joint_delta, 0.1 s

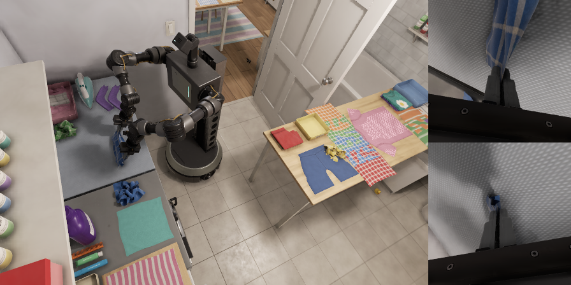R joints 112 -2 -123 97 -65 -6 114, 586 -65 909, 43 -13 -89, -86 26 -45, 3. L joints 108 20 -121 95 -50 -8 58, 648 140 907, 43 -13 -89, -85 26 -45, 2. Torso joints 677. Base. Camera 796 997 2238, -41 -39 -83, -78 62 9

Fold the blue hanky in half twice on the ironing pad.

R494482495536483454554501 L492522498553517435514501 B500500500
